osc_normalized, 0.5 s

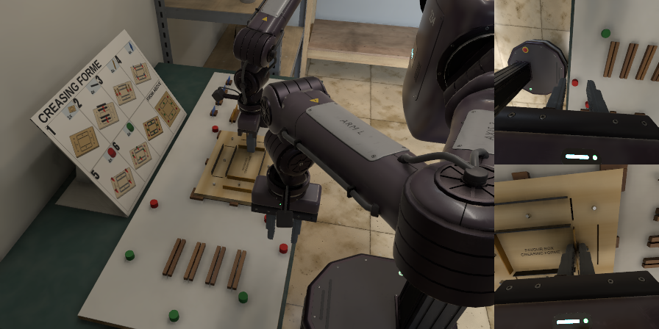R 467 -65 43, 0 0 -100, 0 -100 0, 8. L 334 278 137, 0 0 -100, 100 0 0, 32. Base. Camera 295 738 733, 16 -72 -68, -98 -22 0

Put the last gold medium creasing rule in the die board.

[0.003, -0.008, 0.122, 0.002, 0.004, -0.034, 0.73, 0.000, 0.000, 0.000, 0.000, 0.000, 0.000, 0.41, 0.000, 0.000, 0.000]
